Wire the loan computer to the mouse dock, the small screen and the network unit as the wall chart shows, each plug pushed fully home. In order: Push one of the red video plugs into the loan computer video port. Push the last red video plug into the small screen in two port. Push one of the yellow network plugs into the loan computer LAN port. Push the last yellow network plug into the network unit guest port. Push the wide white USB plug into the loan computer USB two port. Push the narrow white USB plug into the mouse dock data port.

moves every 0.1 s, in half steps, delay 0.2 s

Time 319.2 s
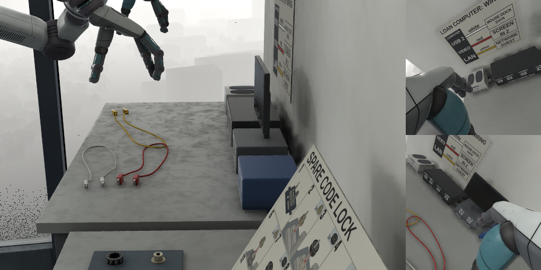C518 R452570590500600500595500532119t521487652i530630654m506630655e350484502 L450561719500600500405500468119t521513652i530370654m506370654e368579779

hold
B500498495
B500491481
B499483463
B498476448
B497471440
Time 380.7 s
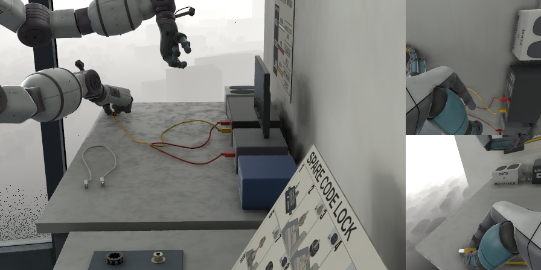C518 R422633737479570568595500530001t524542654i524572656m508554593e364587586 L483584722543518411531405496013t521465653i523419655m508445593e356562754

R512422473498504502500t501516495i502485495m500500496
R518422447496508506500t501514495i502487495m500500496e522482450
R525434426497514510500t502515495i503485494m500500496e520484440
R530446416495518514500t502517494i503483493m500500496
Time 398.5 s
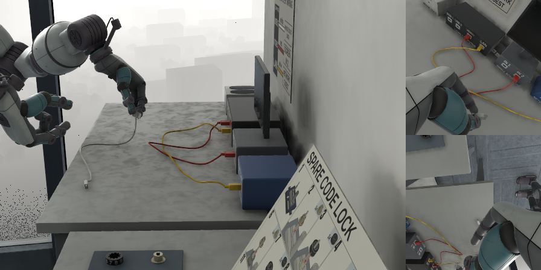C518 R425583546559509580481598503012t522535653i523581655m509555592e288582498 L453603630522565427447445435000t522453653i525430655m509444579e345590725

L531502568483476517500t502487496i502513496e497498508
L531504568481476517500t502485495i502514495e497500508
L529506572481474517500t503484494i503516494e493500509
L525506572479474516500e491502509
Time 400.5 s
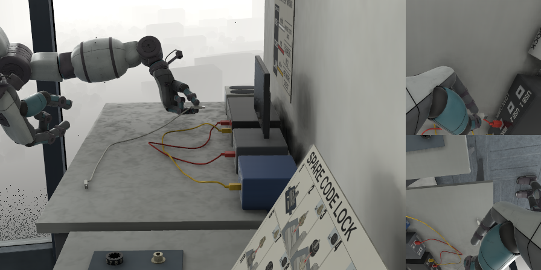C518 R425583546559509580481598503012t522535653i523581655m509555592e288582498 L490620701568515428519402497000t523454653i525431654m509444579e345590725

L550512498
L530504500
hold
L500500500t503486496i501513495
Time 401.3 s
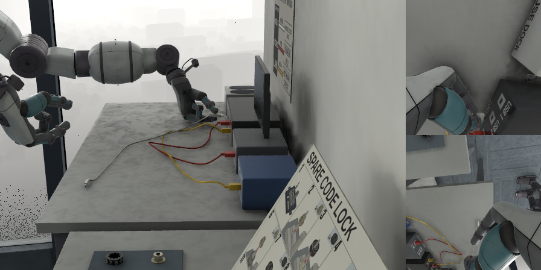C518 R425583546559509580481598503012t522535653i523581655m509555592e288582498 L505627702570514430519402499000t523454653i524430654m509444579e359582719

L506500498498500498500t502489497i502510497
L510500495t502488496i502511496
L510500495498500496500i502512496
L508500497t501489497
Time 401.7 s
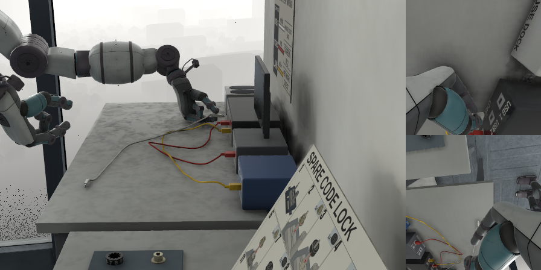C518 R425583546559509580481598503012t522535653i523581655m509555592e288582498 L506627702570514430518402499000t524454653i524430655m509444579e359582719

L506502498500500498500
L506498500
hold
hold
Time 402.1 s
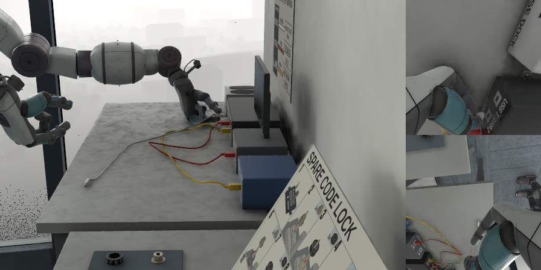C518 R425583546559509580481598503012t522535653i523581655m509555592e288582498 L508627701570511430516401500000t524454653i524430655m509444579e361581718

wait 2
L502500502
L504500502
L506500500
L506500500
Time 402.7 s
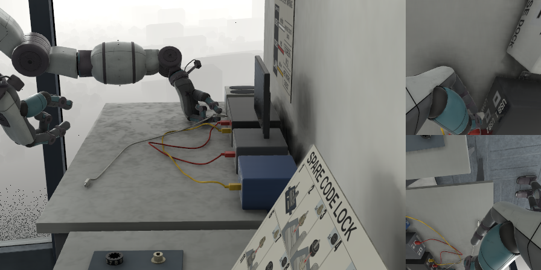C518 R425583546559509580481598503012t522535653i523581655m509555592e288582498 L508627701570511430516401500000t524454653i524430655m509444579e361581718

L506498500
L506498500
Lt502486495i503514495
Lt502483494i503517494
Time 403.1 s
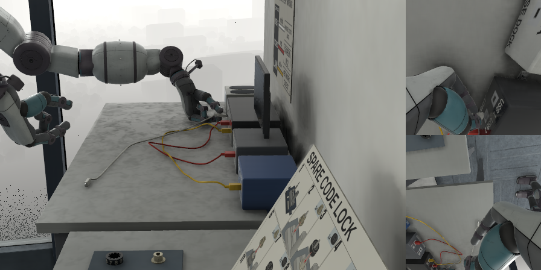C518 R425583546559509580481598503012t522535653i523581655m509555592e288582498 L509627701570511430516401500000t523454653i524430655m509444579e362580718

Lt502480493i503520492
Lt503478492i504523491
Lt503476490i505525489
L506502498t503475490i504527488
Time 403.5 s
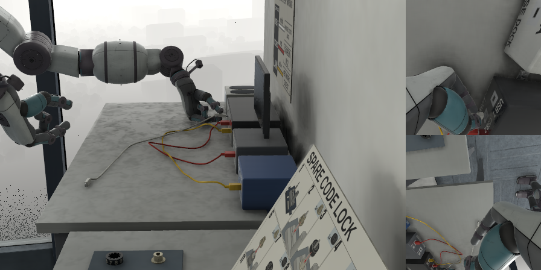C518 R425583546559509580481598503012t522535653i523581655m509555592e288582498 L509627701570512430516401500000t523453653i524430655m509444579e363580718

L510500497
L510500495t504476490
L514500495
L516500495
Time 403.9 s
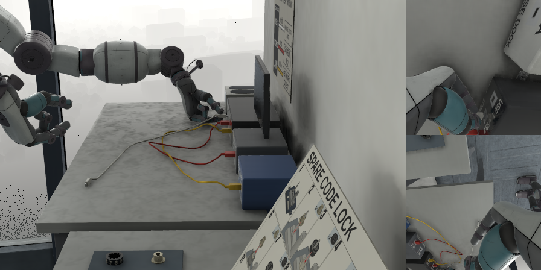C518 R425583546559509580481598503012t522535653i523581655m509555592e288582498 L510627701570512430516401500000t522452653i525430655m509444579e363579718

L516498493
L516498493
L514498495
hold
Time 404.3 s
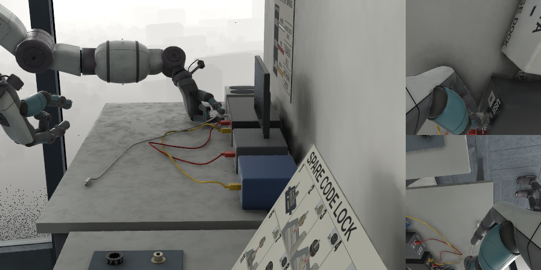C518 R425583546559509580481598503012t522535653i523581655m509555592e288582498 L511627701570512430516401500000t522452652i525430655m509444579e365578717

L512496493
hold
Lt506477491
L510498493t505483494i503519492
L504496494t501495498i500506498
L496496494t499500500i500499500
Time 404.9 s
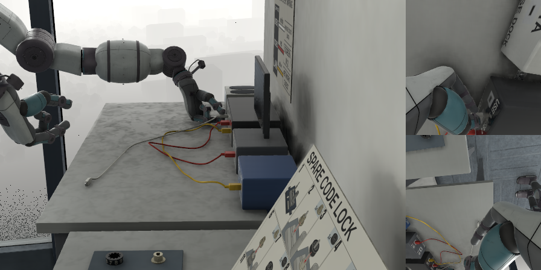C518 R425583546559509580481598503012t522535653i523581655m509555592e288582498 L511627701570512430517401500000t522452652i525429655m509444579e366577717

Lt499501500
L498498494t499501500
L496496496t500501500i500500499
L496496498t500503500i500498500
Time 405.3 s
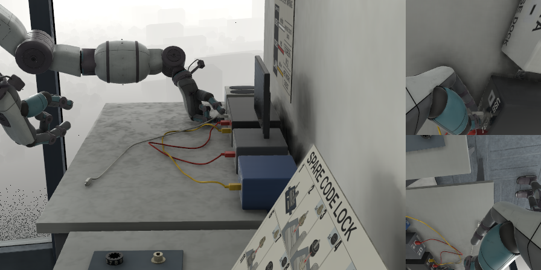C518 R425583546559509580481598503012t522535653i523581655m509555592e288582498 L511627701570512430516401500000t522453653i525427655m509444579e364579717

L498496500t500508500i499494499m500501505
Lt500509500i498492499m500502509
Lt500508500i498492499m500502509
Li499497500m500502505
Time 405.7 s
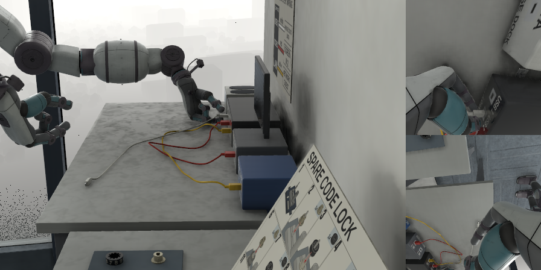C518 R425583546559509580481598503012t522535653i523581655m509555592e288582498 L510626700570511430516401500004t522458653i524423655m509445581e364579717

L494502506t500502501i499498501m500501504
L476500528m500500503
L457488547e457522541
L442460550504504498500m500499502
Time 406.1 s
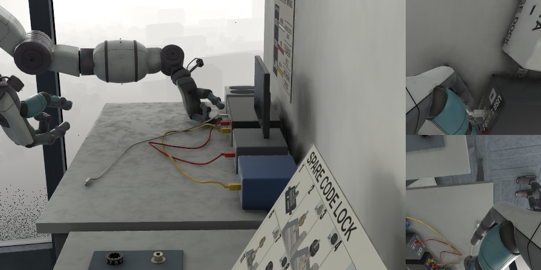C518 R425584546559509580481598503012t522535653i523581655m509555592e288582498 L509626701570512430516401500011t521464653i523419655m509448589e363579717

L435436537510510495500i500501500m500499502
L435434511516518495500
L443442488522526494500m500499502
L456452471525528492500i500501500
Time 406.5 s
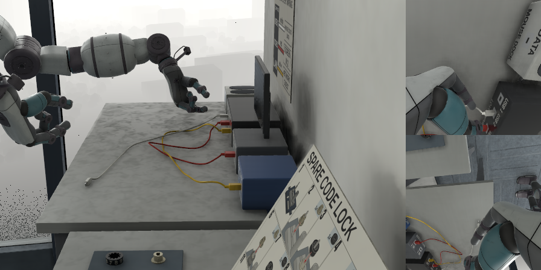C518 R425583546559509580481598503012t522535653i523581655m509555592e288582498 L498618710569514429515401495012t521464654i523418655m509447591e351585727

L463460461525528488500
L466472450523528488500
L468478446523528486500
L466482444521526484500
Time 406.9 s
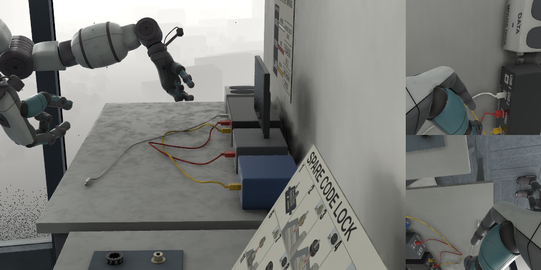C518 R425583546559509580481598503012t522535653i523581655m509555592e288582498 L487608704556524421507403475012t521464654i523419655m509446593e345586734

L464486442521526484500
L466488440521526484500
L468488442519526483500
L468494442519526481500
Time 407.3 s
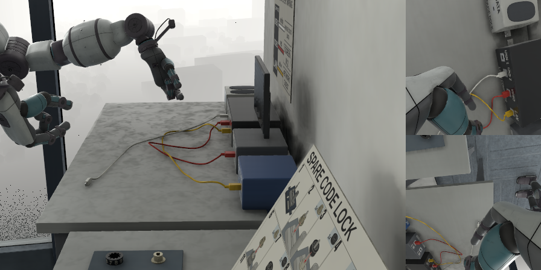C518 R425583546559509580481598503012t522535653i523581655m509555592e288582498 L478604690541535416488410457011t521464654i523419655m509446593e340587736

L468496442517526481500
L470496442516526479500e483504511
L468496440514526477500
L466498442514526477500
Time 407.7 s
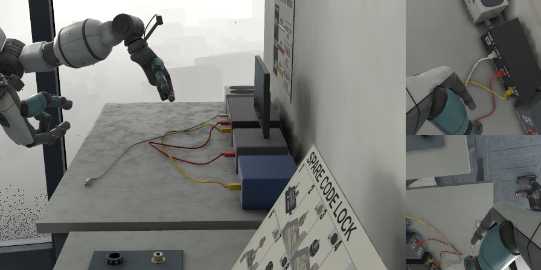C518 R425583546559509580481598503012t522535653i523581655m509555592e288582498 L471603677530542414466421449011t521464654i523419655m509446593e337589737

L464496441512526477500
L466496442510526475500
L468502442510526475500
L466502444508524475500
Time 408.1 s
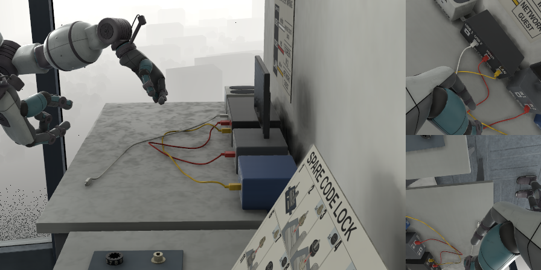C518 R425583546559509580481598503012t522535653i523581655m509555592e288582498 L463602664521547414443434450011t521464654i523419655m509446593e332590739

L464502442506524475500
L464504444504526474500
L466504444504526472500
L466508444502524474500e478504506
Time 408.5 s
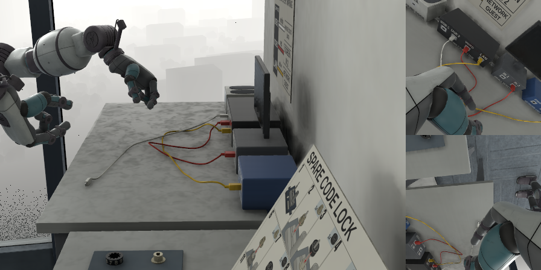C518 R425583546559509580481598503012t522535653i523581655m509555592e288582498 L455603651514550414424450459011t521464654i523419655m509446593e327593739

L466512440500526474500
L466510440498526472500
L464514442498524472500
L462516445496524474500
